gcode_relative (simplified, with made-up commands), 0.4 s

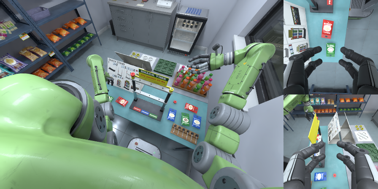R 616 -68 523, 2 82 -57, 100 -1 1, 30, tips 19 -23 146, 18 23 147, -18 23 147, -18 -23 147. L 400 463 289, 1 0 -100, -100 0 -1, 45, tips 18 31 146, 18 -30 146, -18 -30 146, -18 30 146. Base. Camera 94 28 921, 47 21 -86, 40 -92 0

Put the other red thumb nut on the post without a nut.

T1 G91 G1 X4.3 Y0.1 Z-2.3 A-0.1 B0.1 C0.0 S30.5
T2 G91 G1 X3.7 Y0.0 Z-1.5 A0.0 B0.2 C0.0 S45.1
M100 (base) -0.3 0.1 0.0
